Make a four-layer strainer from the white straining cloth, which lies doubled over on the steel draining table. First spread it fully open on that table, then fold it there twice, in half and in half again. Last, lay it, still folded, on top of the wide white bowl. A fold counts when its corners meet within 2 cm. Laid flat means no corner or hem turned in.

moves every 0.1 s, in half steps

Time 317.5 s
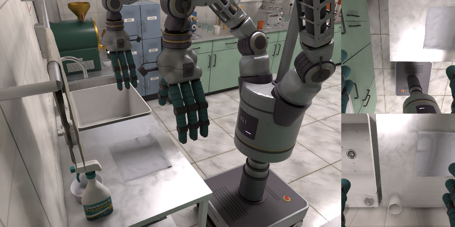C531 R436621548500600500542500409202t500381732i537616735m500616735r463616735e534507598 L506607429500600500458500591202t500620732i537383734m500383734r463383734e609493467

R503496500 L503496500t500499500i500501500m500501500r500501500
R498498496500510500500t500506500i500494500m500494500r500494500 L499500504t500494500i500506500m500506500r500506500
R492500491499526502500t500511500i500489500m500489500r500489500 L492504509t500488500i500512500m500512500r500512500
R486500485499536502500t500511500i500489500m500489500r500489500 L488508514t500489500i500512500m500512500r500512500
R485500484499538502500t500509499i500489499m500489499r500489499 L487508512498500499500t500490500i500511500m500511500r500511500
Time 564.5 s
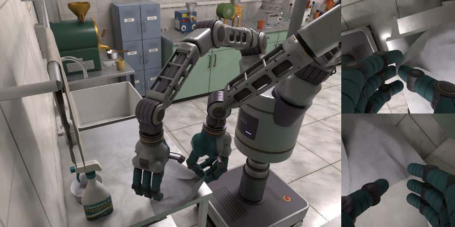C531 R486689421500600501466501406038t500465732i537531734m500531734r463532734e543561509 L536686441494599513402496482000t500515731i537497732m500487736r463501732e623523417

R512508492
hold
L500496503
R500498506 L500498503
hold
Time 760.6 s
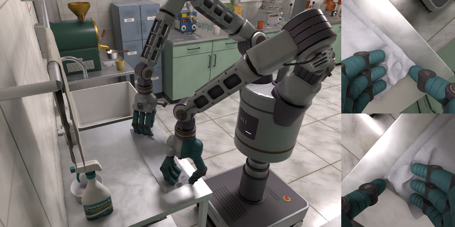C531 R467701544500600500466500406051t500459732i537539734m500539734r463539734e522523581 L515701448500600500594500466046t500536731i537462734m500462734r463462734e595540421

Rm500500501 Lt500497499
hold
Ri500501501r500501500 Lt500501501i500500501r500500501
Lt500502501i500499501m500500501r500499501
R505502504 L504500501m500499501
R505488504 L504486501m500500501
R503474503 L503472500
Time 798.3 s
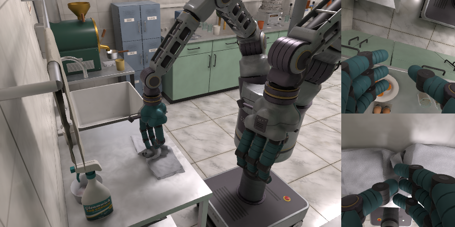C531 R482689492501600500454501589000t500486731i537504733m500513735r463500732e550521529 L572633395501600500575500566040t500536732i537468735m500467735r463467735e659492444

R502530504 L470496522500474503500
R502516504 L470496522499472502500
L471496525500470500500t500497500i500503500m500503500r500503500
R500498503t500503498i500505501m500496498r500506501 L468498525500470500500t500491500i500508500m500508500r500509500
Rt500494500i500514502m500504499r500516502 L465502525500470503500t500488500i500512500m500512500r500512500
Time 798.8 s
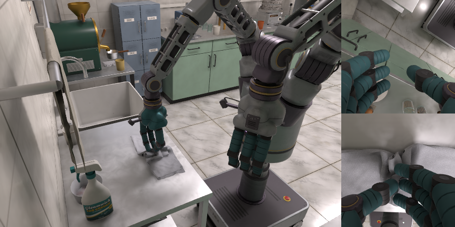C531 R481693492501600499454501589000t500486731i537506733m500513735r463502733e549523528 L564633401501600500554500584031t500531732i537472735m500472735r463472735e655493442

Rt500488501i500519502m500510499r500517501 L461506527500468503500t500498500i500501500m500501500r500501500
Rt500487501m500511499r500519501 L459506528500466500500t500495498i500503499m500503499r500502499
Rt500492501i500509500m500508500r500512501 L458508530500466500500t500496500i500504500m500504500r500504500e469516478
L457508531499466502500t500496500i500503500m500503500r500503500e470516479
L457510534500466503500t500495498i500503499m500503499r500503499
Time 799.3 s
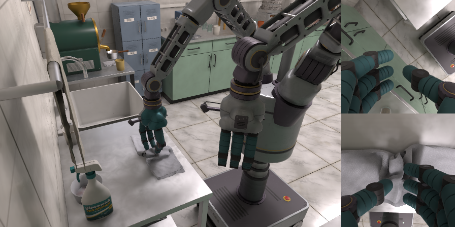C531 R481693492501600499454501589022t500474732i537523734m500524734r463523735e549523528 L553636408501600500525500597018t500524732i537478734m500478734r463478735e647496439

R503494503 L454510534500466503500t500498500i500502500m500502500r500502500
R502478504 L454512534500464503500t500498500r500502500
R500456506 L453514536499464502500t500501502i500500501m500500501r500501501
R498432509 L452516540499466502500t500499500i500501500m500501500r500501500
R496424510 L452518543499466502500t500495498i500503499m500503499r500503499
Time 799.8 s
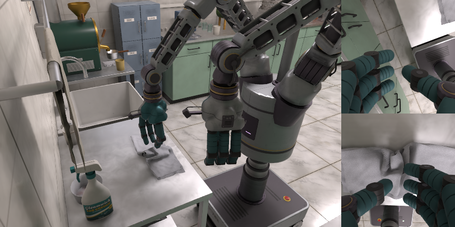C531 R481683493500600499454501589022t500474732i537524734m500524734r463523735e551518531 L540641417501600500491500600015t500522732i537480735m500479735r463480735e637499437

R496440510 L452524546499472504500t500499500i500501500m500501500r500501500
R495466512t500502500i500498500m500498500r500497500 L450528549499478504500t500501500
R494486516t500501500i500500501m500501500r500499500 L450534552500482503500t500502501
R492496522t500504499i500498500m500498500r500498499 L449538556499484502500
R491500526t500503500i500497500m500497500r500498500 L450544560499486502500e439528494
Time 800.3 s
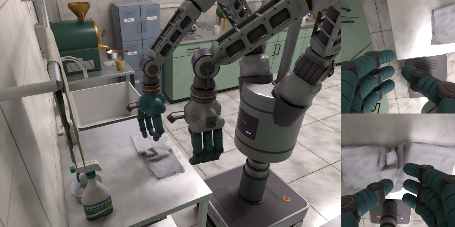C531 R480677497500600499454501589019t500476731i537523735m500523734r463521734e553514534 L527651430501600500471500596013t500522731i537481734m500480734r463480735e623504437

R491502532500502500500t500503499i500498499m500498500r500498500 L449546565497488503500e436532497
R490502536t500500501i500498500 L448552566499488504500
R489506540502502501500t500501500i500499500 L447558568500488503500
R485508542502502501500t500505498i500497499m500498499r500498499 L447562570500490503500
R485514545t500501500i500499500m500499500r500499500 L447566573500492503500
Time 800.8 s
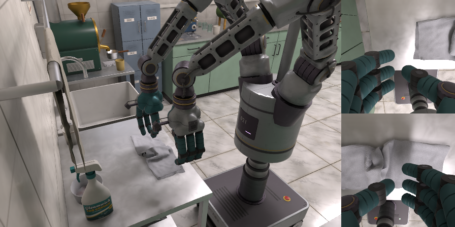C531 R476680506500600499455500589013t500479731i537519734m500520734r463519734e550513538 L513667447502600500461500592013t500522732i537481734m500480734r463480735e604512439

R485516548500504500500t500504499i500498500m500498500r500498500 L449568575499494504500
R485520548t500506498i500497499m500497499r500496499 L451570574499496504500e422548520
R484524549t500498501i500501500m500500501r500501500 L453572576499498504500e424552521
R486524546502502501500 L457568568
R492514530i500502501m500501501r500503501 L473540543
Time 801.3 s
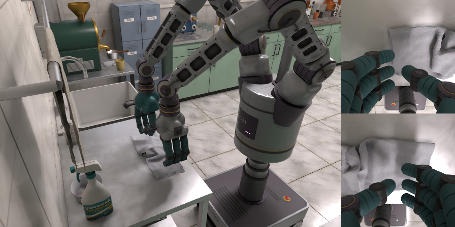C531 R472686518500600500457500590013t500479731i537519734m500520735r463519734e544516543 L500686466502600500458501591013t500522732i537481734m500480734r463480735e584525445

L491510516
hold
R504496498
R503498500
hold
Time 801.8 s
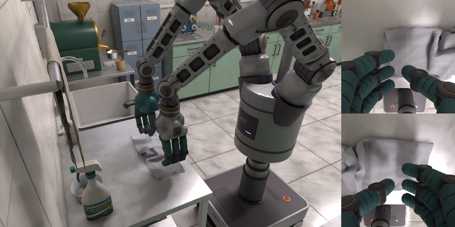C531 R472686519500600500457500590014t500478732i537520734m500520735r463520735e544516543 L500686466500600500458500591013t500522732i537481734m500480734r463480735e582525446

R500498500 L500500500
L501498498
L501498498
hold
hold
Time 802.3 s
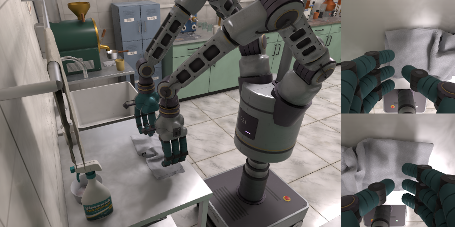C531 R472687518500600500457500590014t500478732i537520734m500520735r463520735e544516542 L500687466500600500458500591013t500522732i537481734m500480734r463480735e582525446

R498518499 L494518510
R495538496 L486540519
R494548495 L482550521
R494540495 L486542517
R500528497 L492530512
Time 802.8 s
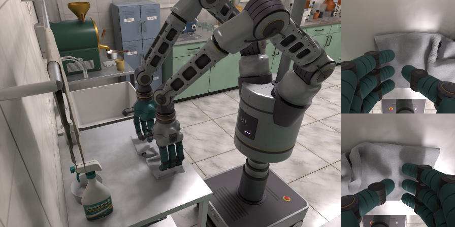C531 R470697517500600501457500590014t500478732i537520734m500520735r463520735e539523539 L496697470501600500458500591013t500522732i537481734m500480734r463480735e575532448

R501522498 L498522509e483526498
R503516500 L500518506
R502516501 L502516501
R502512501 L502512501
R502508501 L503508500
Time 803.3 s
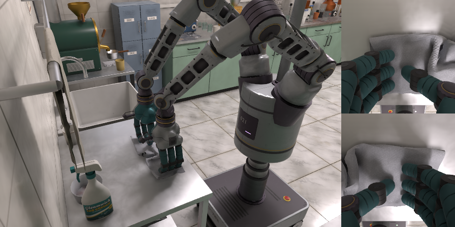C531 R470701517500600500457500590013t500478731i537520734m500520735r463520735e537526539 L496701471500600500458500591013t500521731i537481734m500480734r463481734e573535448

R502506501 Lt500501501i500499500
L503508500t500502501
Rt500499501 Lr500499500
hold
R500506503 L504508498
R498506509t500498501 L506508490t500503501
R495506515 L511508481r500499501
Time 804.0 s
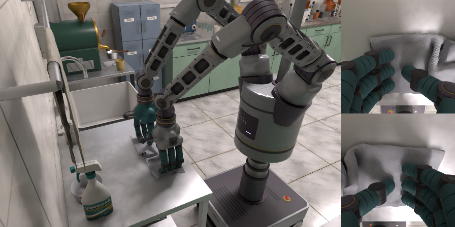C531 R470701517500600500457500590013t500478731i537520734m500519734r463519734e537526539 L496701470499600500458500591013t500522731i537480734m500481734r463481734e573535448

R496506520 L515508473t500503502
R496506520t500498501m500501500 L516508472
R496506520 L515508471i500499501m500499501
R496506520 L515508471t500501501
R496506520 L515508473t500500501i500500501
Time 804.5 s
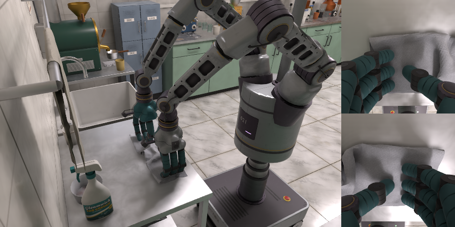C531 R468701521500600499457501590014t500477732i537519734m500520734r463519734e535526542 L498701463499600501458499591015t500524732i537480735m500481735r463481735e576535444

R497506521 L515510473i500501500
R497506521m500501501 L515510473m500499500e500514484
R496506520r500501501 L516510472r500498501
R496506520i500501501 L516510472
R496506520 L515510471i500499499
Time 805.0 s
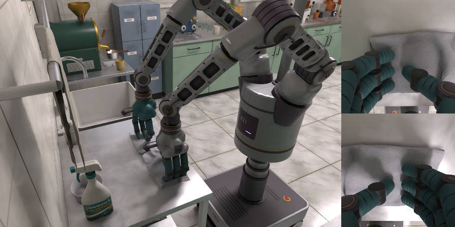C531 R466701526500600499457501590014t500477732i537520735m500519735r463519735e533525544 L501701457499600501458499591014t500523732i537481735m500480735r463480735e579534441

R494506522r500502501 L515510471
R494506522t500499501 L515508473t500501500
R496506520 L515508473t500500499
R497506519 L514510475t500500499i500500501
R498506514t500500501i500501500 L510508482t500500501
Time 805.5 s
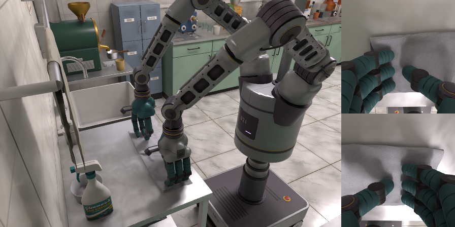C531 R465701529500600499457501590016t500476732i537520735m500520735r463519735e532525547 L503701451499600501458499591014t500524732i537480734m500481734r463482734e582534438

Rr500503500 Lt500499501
R502508507503502500500m500501500 L507508495r500496501
Rt500502500r500502500 Lt500498500
R502508507t500503500r500499500
Lt500497500
R501508511 L508510494t500497499
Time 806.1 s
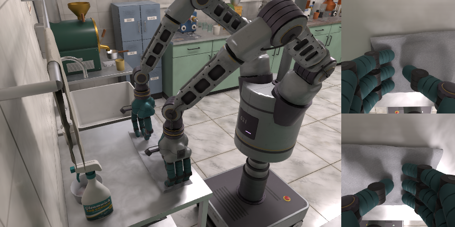C531 R465701530500600499458501591016t500476733i537520735m500520735r463520735e532525548 L503701451499600501458499591015t500524732i537480735m500480734r463480735e582534437

R498508514t500503499m500499500 L509510489
R497508519t500504499 L510508488t500497499
R497508519 L510508488
R497506519t500504499 L509508489i500499500
R496506517i500499500m500501500 L510508488
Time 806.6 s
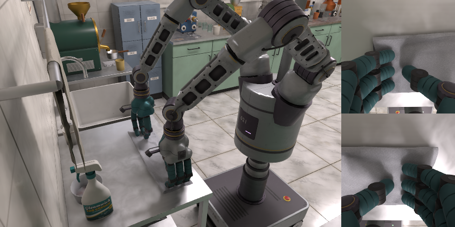C531 R464701532500600499458501591014t500477733i537520735m500519735r463520735e531525549 L504701449499600501458499591014t500523732i537481734m500480734r463480734e583534437

R496506517t500504498 L510508488
R497506516 L510508488
Ri500501500 Lt500497499i500499500
hold
Rt500504499
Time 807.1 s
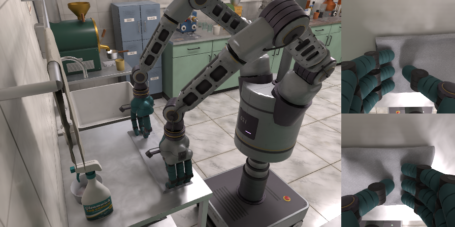C531 R463701534500600499458501591014t500477732i537519734m500519734r463519734e530525550 L504701448499600501458499591014t500523732i537480734m500481734r463480734e583534436

Ri500502500
Lt500496499
Ri500502501m500502501
Ri500502501r500502501
hold
R502504507 L507506495r500498502
R502498504 L505502497
R503492503t500504499m500502501 L501494498t500495500
R505482497 L499486504t500496499r500497501e496504502
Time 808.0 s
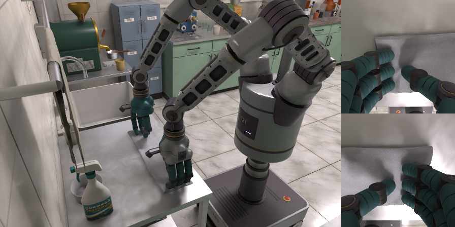C531 R463701534500600500458500591012t500480731i537521735m500520735r463520735e531525549 L504701448500600501458499591012t500521732i537480734m500480734r463480735e583534437

R509472489t500495501i500504500m500504500r500504500 L496476510t500503500i500496500m500495500r500493500e500498503
R512466486t500488501i500509500m500509500r500509500 L497466516t500512500i500490500m500490500r500490499e499492507
R514460483t500482501i500514500m500514500r500514500 L496458520t500518501i500486500m500485500r500487499e499488510
R516456482t500483500i500514500m500514500r500514500 L492452525t500518500i500486500m500486500r500488499
R517452478i500509500 L491450529t500512500
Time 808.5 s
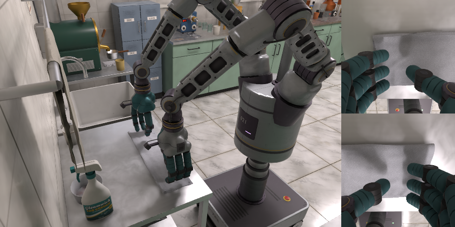C531 R466692530499600500458500591040t500465732i537533735m500533735r463533735e537519548 L502693452500600500458500591039t500534732i537467734m500466735r463466735e585529439

R521444473 L489442531
R518448476 L493448526
R513470488 L497468516
hold
R500502500
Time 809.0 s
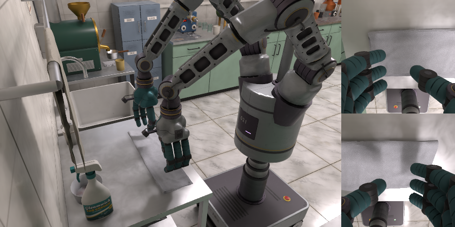C531 R469683525499600500458500591050t500460732i537537735m500538735r463538735e543514547 L501683457500600499458500591050t500540732i537462734m500462735r463463734e586524442

hold
R502508501 L505508504
R506534502 L510536506
R506558502 L513562509e472538492
R503564503 L512566508e472540492
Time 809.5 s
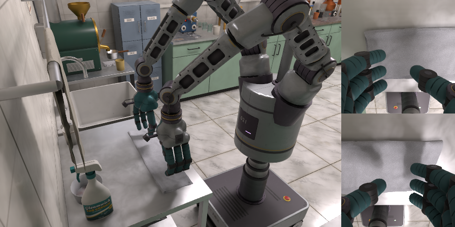C531 R470690525500600500458500591050t500460732i537537735m500538735r463538735e540518545 L502691458500600500458500591050t500540732i537462734m500462735r463463734e583528442

R503550503 L510552506e477534496
R505536504 L508534507
R505524504 L506524505
R502518501 L502518501
R502514501 L503514500
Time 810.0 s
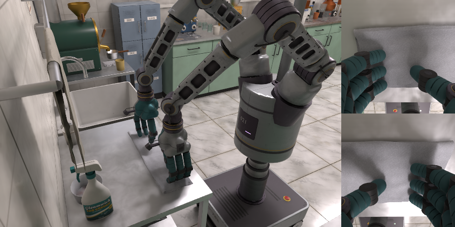C531 R470701525500600500458500591050t500460732i537537735m500538735r463538735e535524543 L503701459500600500458500591050t500540732i537462734m500462735r463463734e579533442

L503508500
R502506501 L503508500
Rm500501500r500501500 Lr500499501
Ri500501500
R500506503 L504508498t500501501
R498506506r500501500 L504508495
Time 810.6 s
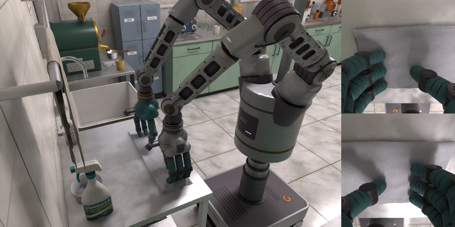C531 R470701525500600500458500591050t500460732i537537734m500538735r463537735e535525543 L503701459500600500458500591049t500540731i537463734m500463734r463463734e579533442

R498506509m500501500 L507508492i500499501r500498501
R496506510t500500501r500501500 L508508491
R497506513m500501500 L509508487m500499501
R496506517 L510508485r500497501
R494506519 L512510484t500498500
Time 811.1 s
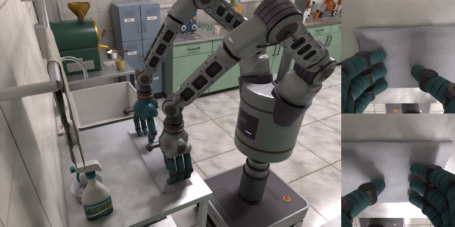C531 R469701527500600499458501591052t500457733i537537734m500537734r463537734e534524545 L504701457499600501458499591051t500543733i537464735m500464734r463464734e581533440

R494506519i500502500r500502500 L512510484i500497501r500496502
Rt500505499m500502500 Lt500495500m500497501
Rt500507499i500503501 Lt500494499m500496501r500495502
Rt500506498i500501500m500501500r500501500 Lt500493499i500496501r500494502
Rt500508498i500498500m500498500r500499500 Lt500492498m500496501r500493502
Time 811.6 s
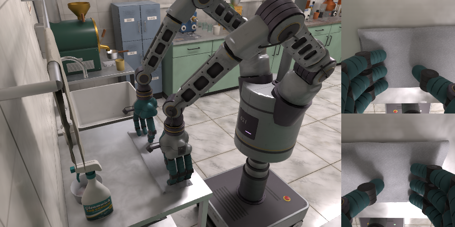C531 R468701528500600498458502591054t500456733i537537734m500537734r463537734e533524547 L504701456499600501458499591052t500545733i537464735m500464734r463465734e581533439

R499504507t500511497i500497500m500496500r500497500 L509508492t500491498i500495501m500496501
R502498504t500513497i500496500m500496500r500496500 L505504494t500491498m500495501r500492502
R502490501 L501496498
R504480495t500505499i500498500m500498500r500498500 L502484501t500497499i500495500r500492501
R507466492t500500501i500499500m500499500r500499500 L504470501t500502500i500498500
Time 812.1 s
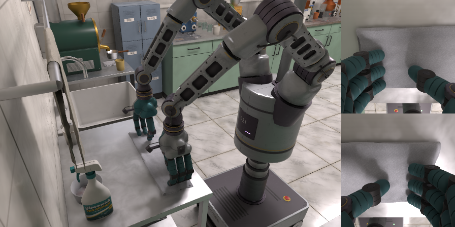C531 R468700528500600500458500591037t500468730i537533734m500533734r463533734e535523546 L504700455500600500458500591048t500536731i537459735m500459735r463458736e581532440

R508452491t500492502i500507501m500507501r500507501 L510454498t500504500i500502499m500502499r500501499e519482493
R505446491t500482502i500516501m500516501r500516501 L514442493t500504501m500503499r500505499e528476490
R504452490t500479501i500520501m500519501r500519501 L518438489e532474491
R503468484t500483500m500514500r500514500 L520436486i500502500
R506484478 L528438480501504498500r500502500
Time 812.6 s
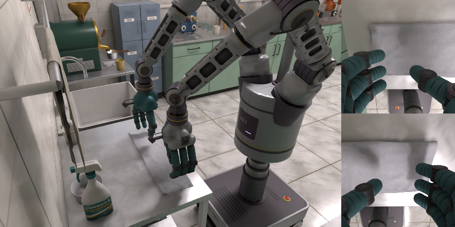C531 R469689525499600500458500591073t500449732i537550735m500550735r463550735e541517546 L507686453499600499458500591050t500540732i537461734m500462734r463461735e590523440

R508496470t500496500 L535436469501512498500
R513500458r500501500 L546434456500522497500
R515500449502498501500 L557432446500530497500
R516500445 L564434442503536497500e576476468
R516502445502498501500 L567436439503538497500e577482466
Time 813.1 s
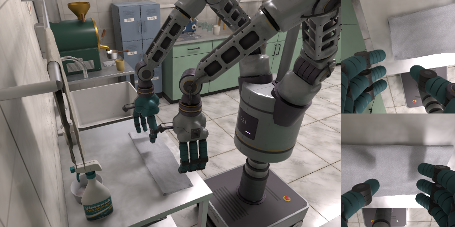C531 R472689514500600501457499590080t500445732i537553735m500553734r463553734e544519538 L519670441499600499479500598050t500540732i537462735m500462734r463462735e609512435

R515500447 L565442437501538496500e573484474
R516502451 L564446439501538496500
R514502456500500503500 L561448442501538496500
R511502460 L563450443500538497500
R512502465 L563452443500538497500
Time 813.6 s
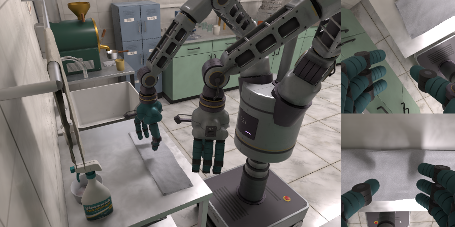C531 R475690500499600503457497590080t500445732i537553735m500553734r463553734e548523529 L535656425498600500515501599050t500540732i537462735m500462734r463462735e630505432

R511502472 L563454446501538496500
R510504479 L563456449501538496500
R509504484 L562458450500538497500e548492497
R508504488 L560460452500536497500
R508504488 L562462453500536497500
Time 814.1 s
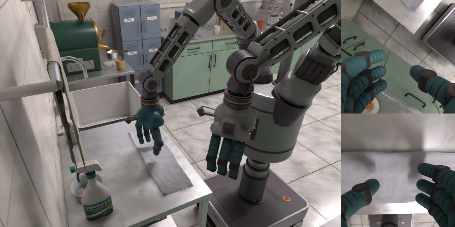C531 R477692494499600503457497590080t500445732i537553735m500553734r463553734e550525525 L551645411499600500549501587050t500540732i537462735m500462734r463462735e646499434

R506506490500498500500 L561464457500536497500
R506506490 L561466457500536497500
R507508492 L561468457498536496500
R505508494 L559470459498536496500
R504508495 L558472463500536497500
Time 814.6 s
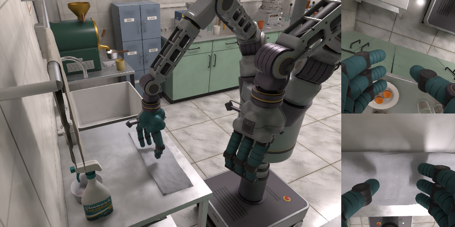C531 R479694491499600503456497590080t500445732i537553735m500553734r463553734e550527523 L567637398499600500576501565050t500540732i537462735m500462734r463462735e657495440

R503508497 L560474465500536497500
R504510498 L560478465500536497500
R503508500 L550482469500530497500
L529490485
hold
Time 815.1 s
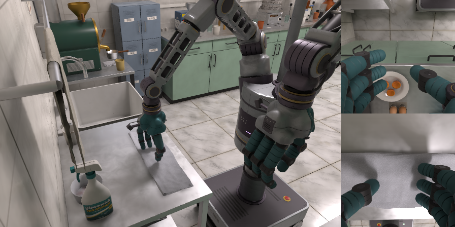C531 R479697490499600503456497590080t500445732i537553735m500553734r463553734e550529522 L579633390499600501591501542050t500540732i537462735m500462734r463462735e663492444

hold
hold
L502496504498500499500
hold
R502496504
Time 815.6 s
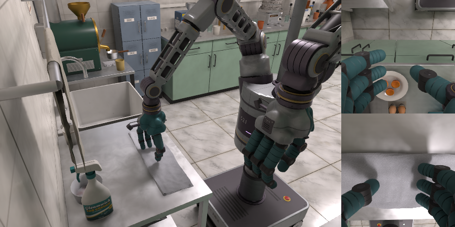C531 R479697490499600503456497590080t500445732i537553735m500553734r463553734e550528522 L579633390500600500591500542050t500540732i537462735m500462734r463462735e663492444

hold
hold
hold
R507500492
R512506484
R510508485
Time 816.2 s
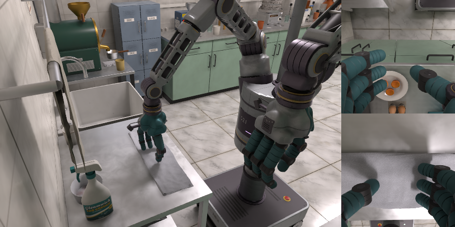C531 R480698488499600503456497590080t500445732i537553735m500553734r463553734e550529521 L579633390500600500590500543050t500540732i537462735m500462734r463462735e663492444

R505508494
R502506501
R500506503
R502504501
R503500503
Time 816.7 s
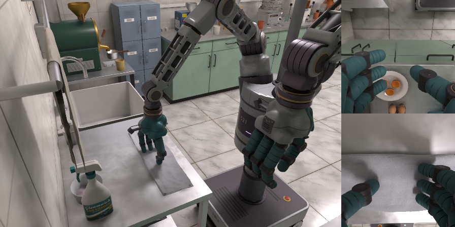C531 R481700487499600503456497590080t500445732i537553735m500553734r463553734e550531520 L579633390500600500590500543050t500540732i537462735m500462734r463462735e663492444

R505498504
R506496505
R510498506
R512496508
R512496508
